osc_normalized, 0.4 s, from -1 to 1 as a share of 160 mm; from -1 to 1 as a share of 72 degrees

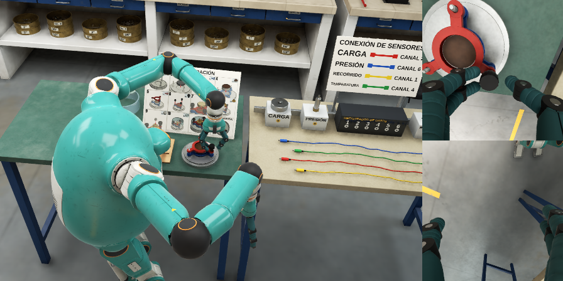R 297 -383 162, 0 0 -100, 0 100 0, 126, tips 0 -75 146, 12 74 147, -12 74 147. L 409 71 85, 0 0 -100, 92 -39 0, 33, tips 0 26 145, 12 -24 147, -12 -24 147. Base. Camera -185 -1083 1260, 34 67 -66, 91 -42 4

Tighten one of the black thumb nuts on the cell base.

[0.000, 0.000, 0.000, 0.000, 0.000, 0.000, -1.00, 0.000, 0.000, 0.000, 0.000, 0.000, 0.000, 0.000, 0.000, 0.000, 0.001, 0.014, 0.001, 0.000, 0.000, 0.634, 0.48, 0.000, 0.000, 0.000, 0.000, 0.000, 0.000, 0.000, 0.000, 0.000, 0.000, 0.000, 0.000]
